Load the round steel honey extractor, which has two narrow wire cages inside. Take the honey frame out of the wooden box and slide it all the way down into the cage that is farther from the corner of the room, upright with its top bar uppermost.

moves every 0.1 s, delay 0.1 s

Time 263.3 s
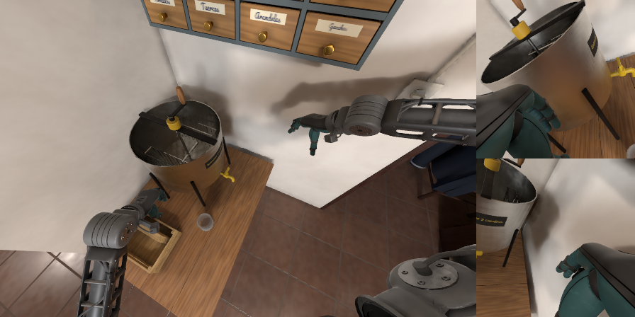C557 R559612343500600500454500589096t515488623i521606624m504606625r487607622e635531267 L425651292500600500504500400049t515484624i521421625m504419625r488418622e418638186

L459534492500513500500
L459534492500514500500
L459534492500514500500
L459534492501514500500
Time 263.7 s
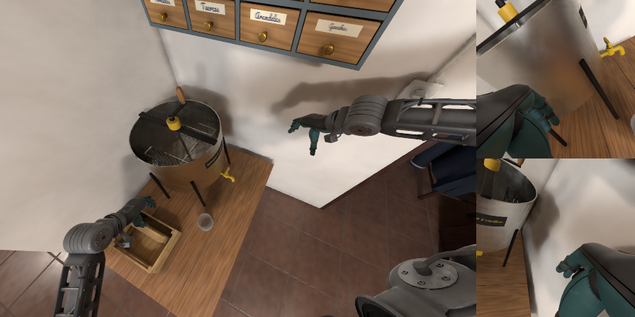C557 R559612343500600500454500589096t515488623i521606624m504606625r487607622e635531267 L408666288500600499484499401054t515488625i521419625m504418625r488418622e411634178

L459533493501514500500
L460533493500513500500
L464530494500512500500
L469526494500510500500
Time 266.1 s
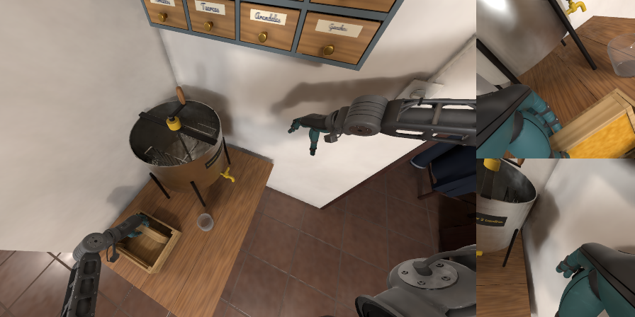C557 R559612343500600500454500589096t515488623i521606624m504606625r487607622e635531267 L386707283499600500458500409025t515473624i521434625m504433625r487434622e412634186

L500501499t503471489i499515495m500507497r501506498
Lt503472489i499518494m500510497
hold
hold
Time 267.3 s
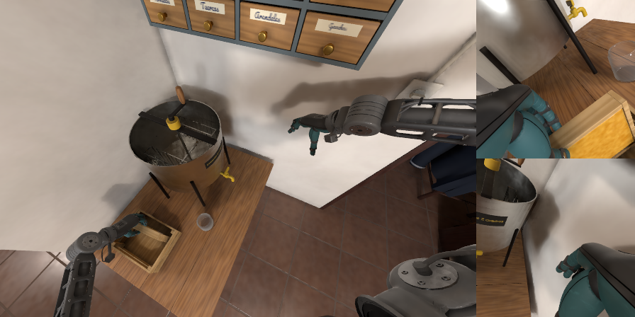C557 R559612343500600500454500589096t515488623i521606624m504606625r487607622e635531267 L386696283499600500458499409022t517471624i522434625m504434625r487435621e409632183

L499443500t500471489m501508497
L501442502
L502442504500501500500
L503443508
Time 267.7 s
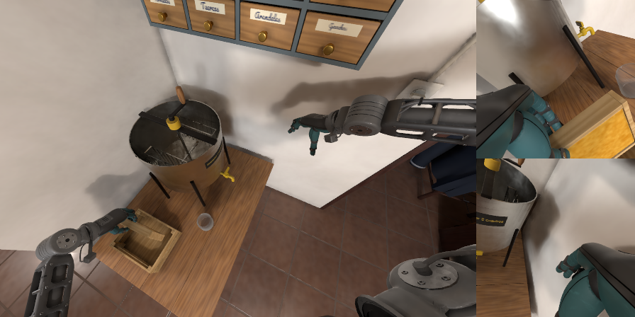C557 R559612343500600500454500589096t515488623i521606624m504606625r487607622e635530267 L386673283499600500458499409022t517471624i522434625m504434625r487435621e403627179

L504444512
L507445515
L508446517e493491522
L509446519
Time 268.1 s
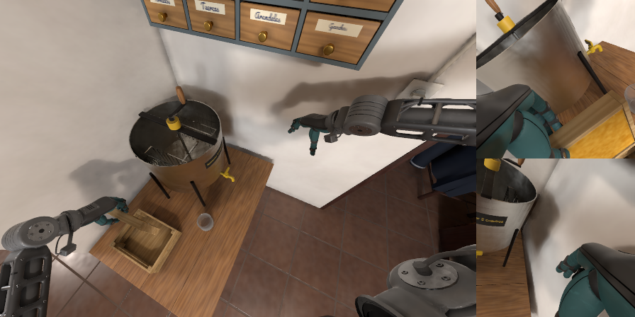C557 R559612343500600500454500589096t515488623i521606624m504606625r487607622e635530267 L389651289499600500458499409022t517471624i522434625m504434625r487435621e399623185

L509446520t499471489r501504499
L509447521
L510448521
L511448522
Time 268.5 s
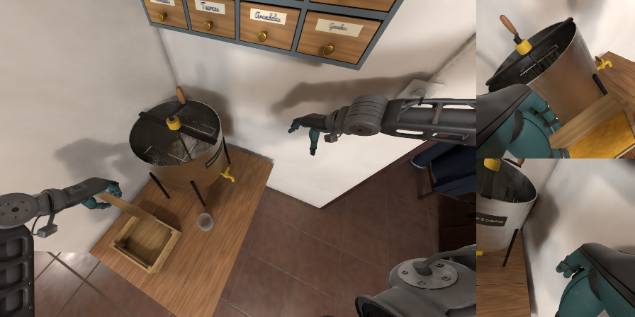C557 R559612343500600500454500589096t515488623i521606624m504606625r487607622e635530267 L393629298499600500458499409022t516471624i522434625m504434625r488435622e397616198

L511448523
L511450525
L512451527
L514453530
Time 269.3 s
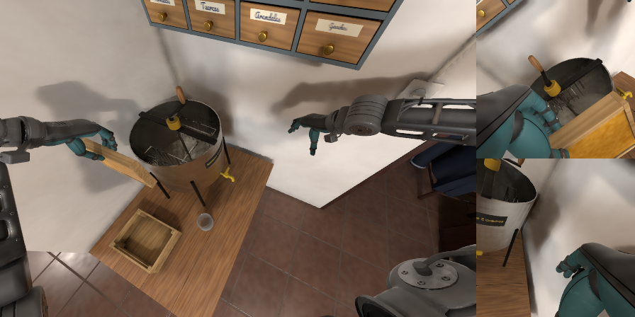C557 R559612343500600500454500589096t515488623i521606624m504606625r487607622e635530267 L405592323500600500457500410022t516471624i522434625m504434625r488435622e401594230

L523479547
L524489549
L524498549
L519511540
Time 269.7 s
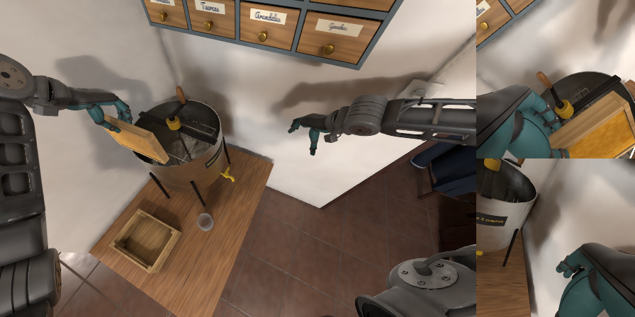C557 R559612343500600500454500589096t515488623i521606624m504606625r487607622e635530267 L414587340500600500457500410022t516471624i522434625m504434625r488435622e410583241

L514522530
L507532518
L504535509501500499500
L500536503
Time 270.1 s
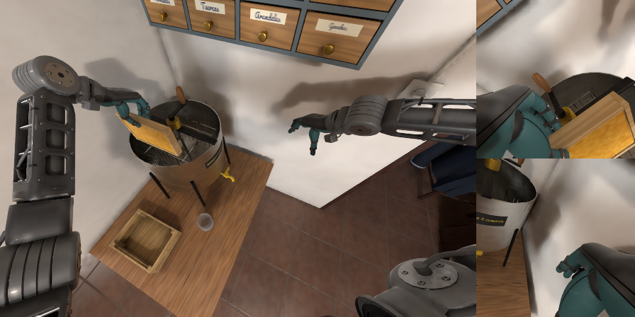C557 R559612343500600500454500589096t515488623i521606624m504606625r487607622e635530267 L419599351500600500456500410022t516471624i522434625m504434625r488435622e419582248

L500533501t499471489
L499526501
L499517501
L499507501
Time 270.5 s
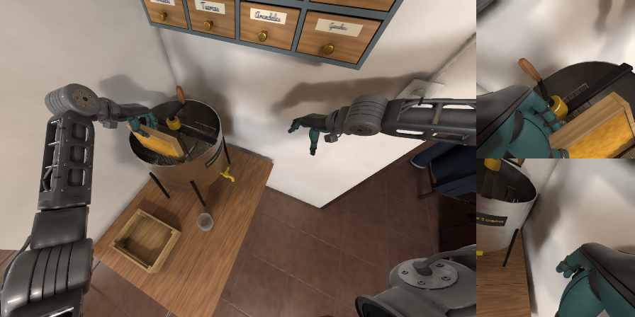C557 R559612343500600500454500589096t515488623i521606624m504606625r487607622e635530267 L419611352500600500457500410022t516472624i522434625m504434625r488435622e419588247

hold
hold
L500498500
hold
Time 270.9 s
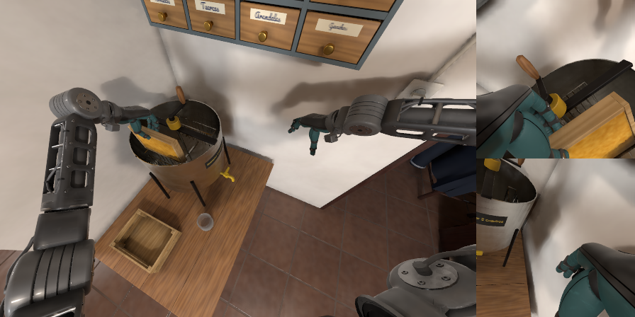C557 R559612343500600500454500589096t515488623i521606624m504606625r487607622e635530267 L419612352500600500457500410022t516472624i522434625m504434625r488435622e419589247

hold
L499502499
L499507497
L499511496499500501500
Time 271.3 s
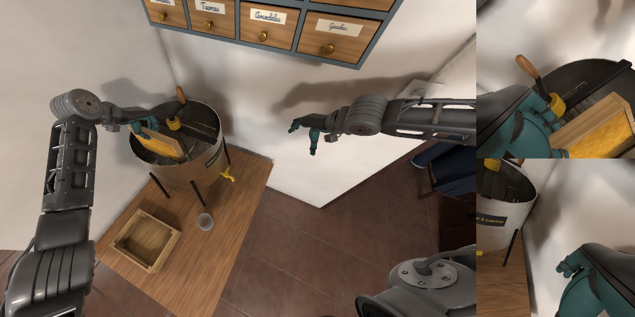C557 R559612343500600500454500589096t515488623i521606624m504606625r487607622e635530267 L419614351500600500457501410022t516472624i522434625m504434625r488435622e418591246

L499511497
L499510499
L499511500
L499514500
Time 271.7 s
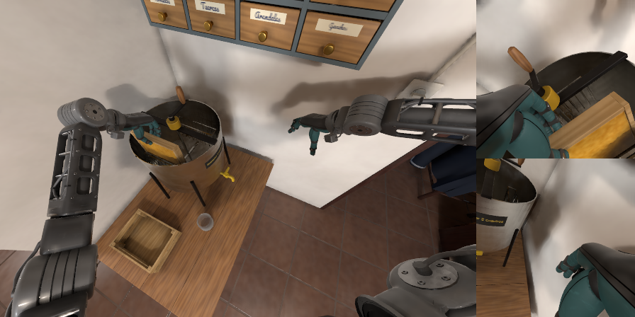C557 R559612343500600500454500589096t515488623i521606624m504606625r487607622e635530267 L419619350500600500456499410022t516472624i522434625m504434625r488435622e418594244

L499517501
L499522501
L500526501
L500529500
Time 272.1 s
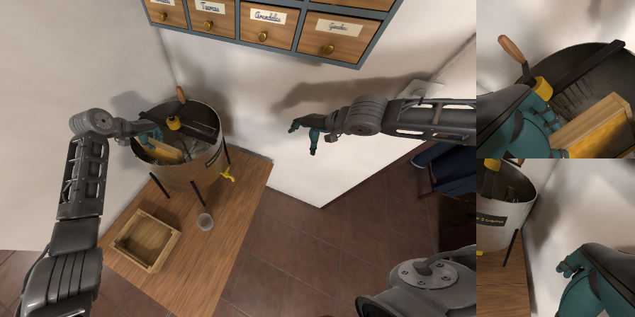C557 R559612343500600500454500589096t515488623i521606624m504606625r487607622e635530267 L419629350499600499456499410022t516472624i522434625m504434625r488435622e419598243

L500529500
L500527501
L500525501
L500518501
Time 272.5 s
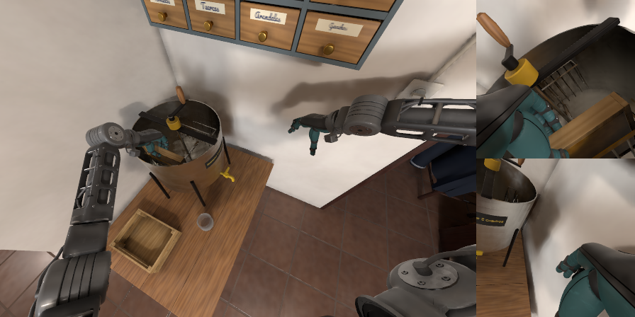C557 R559612343500600500454500589096t515488623i521606624m504606625r487607622e635530267 L419641350499600499456499410022t516472624i522434625m504434625r488435622e421602242

L499512501
L499506501
L499504501
hold
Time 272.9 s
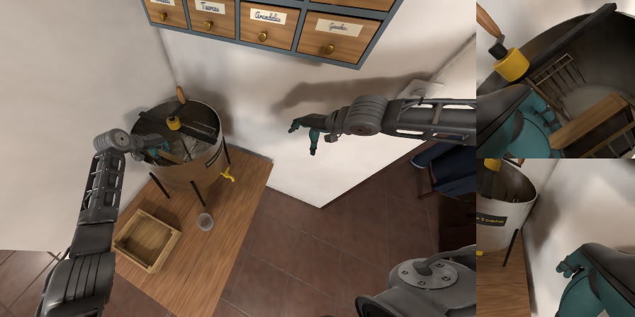C557 R559612343500600500454500589096t515488623i521606624m504606625r487607622e635530267 L419646350499600499456499410022t515472624i522434625m504434625r488435622e422603242

hold
L500499500
hold
L500501500t499478493i499513496m500506498r500504499
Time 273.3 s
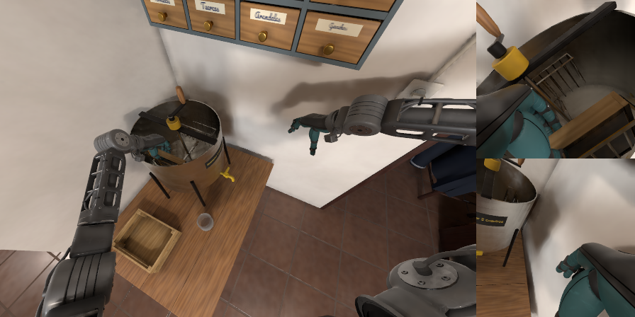C557 R559612343500600500454500589096t515488623i521606624m504606625r487607622e635530267 L419646350499600499456499410022t515472624i522434625m504434625r488435622e422603242

Lt500492498i500504499m500502499r500501500
Lt500501500i500499500m500499500r500499500
Lt500503500i500497500m500497500r500497500
Lt500504500i500495500m500495500r500495500
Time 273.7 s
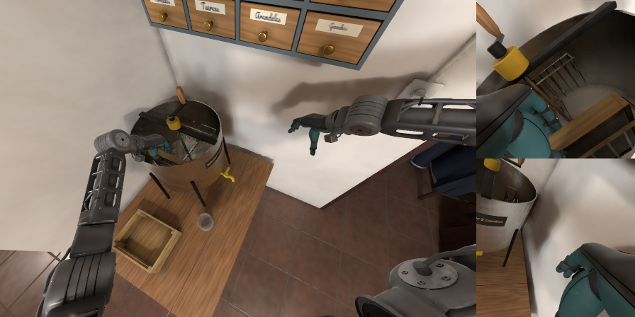C557 R559612343500600500454500589096t515488623i521606624m504606625r487607622e635530267 L419646350499600500456499410027t516474624i522433625m504433625r488433622e422603242

Lt500507500i500492500m500492500r500492500
Li500495500m500495500
Lt499503500m500498500r500497500
L500499500t499505500i500496500m500496500r500495500
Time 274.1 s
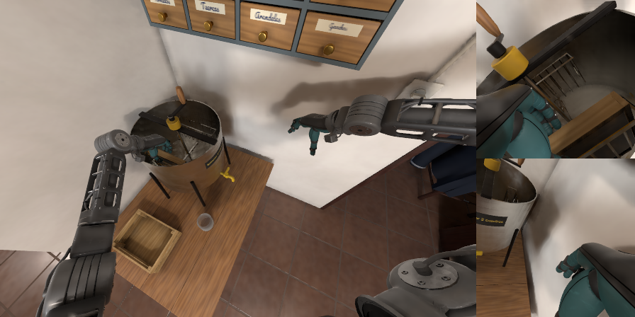C557 R559612343500600500454500589096t515488623i521606624m504606625r487607622e635530267 L419646350499600500456499410039t516480624i522426625m504426625r488426622e422603242

L500492500t500511500i499488500m500488500r500488500
L500482500m500489500
L499469500t500507500
L499458500i500498500
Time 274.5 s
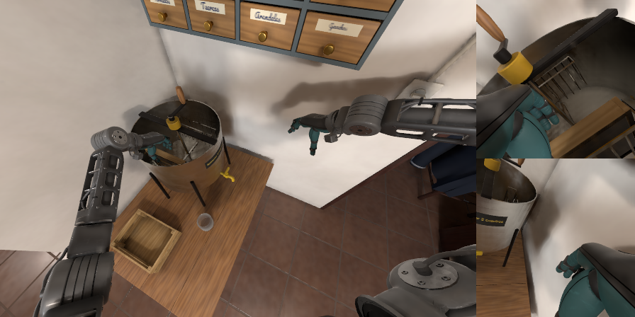C557 R559612343500600500454500589096t515488623i521606624m504606625r487607622e635530267 L419640350499600500456499410061t515491625i521415625m504415625r488414622e421602242

L499449499
L498445496e490479503
L495446489e486482498
L491450481
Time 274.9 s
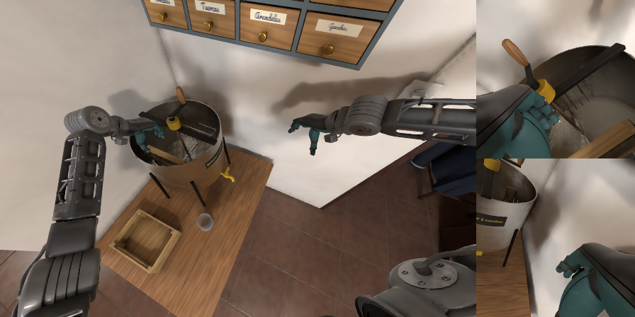C557 R559612343500600500454500589096t515488623i521606624m504606625r487607622e635531267 L418618348499600500457500410063t515492625i521414626m504414625r488414622e416594243

L488459475
L487468473
L489479478
L493487485
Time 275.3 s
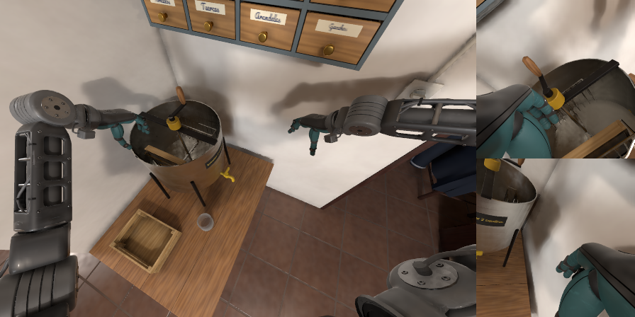C557 R559612343500600500454500589096t515488623i521606624m504606625r487607622e635531267 L413603338499600500457500410063t515492625i521414626m504414625r488414622e410594238

L497494493
hold
hold
hold
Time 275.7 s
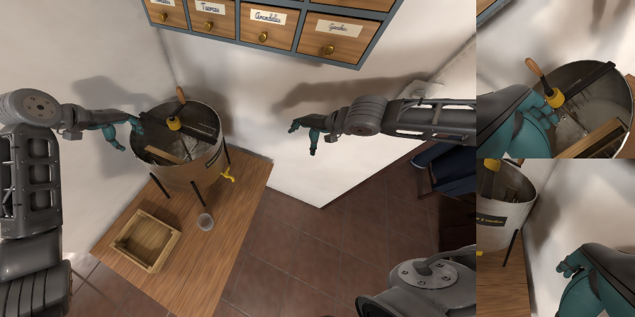C557 R559612343500600500454500589096t515488623i521606624m504606625r487607622e635531267 L412602336500600500457500410063t515492625i521414626m504414625r488414622e408594237

hold
hold
hold
hold
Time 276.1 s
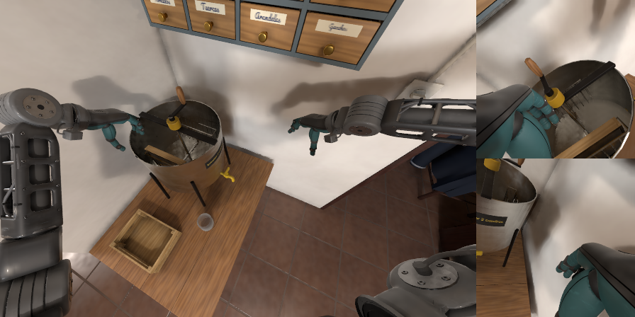C557 R559612343500600500454500589096t515488623i521606624m504606625r487607622e635531267 L412602336500600500457500410063t515492625i521414626m504414625r488414622e409594237

hold
hold
hold
hold
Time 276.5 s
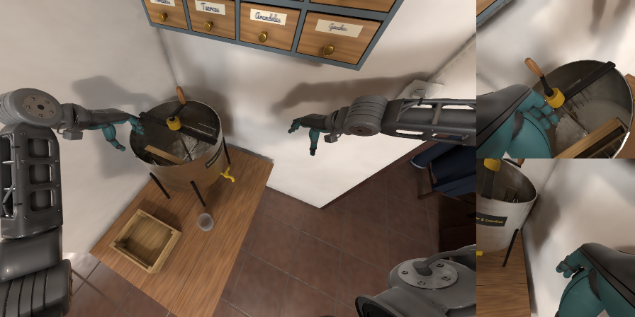C557 R559612343500600500454500589096t515488623i521606624m504606625r487607622e635531267 L412602336500600500457500410063t515492625i521414626m504414625r488414622e409594237

hold
hold
hold
hold
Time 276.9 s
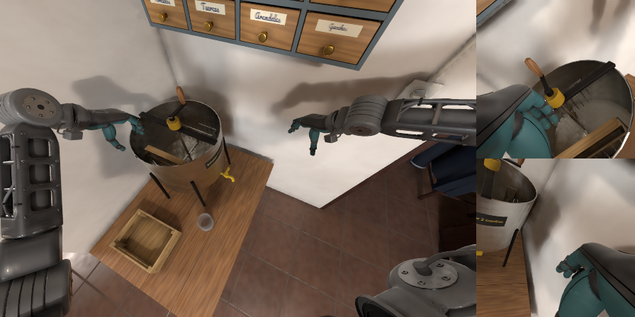C557 R559612343500600500454500589096t515488623i521606624m504606625r487607622e635531267 L412602336500600500457500410063t515492625i521414626m504414625r488414622e409594237

done
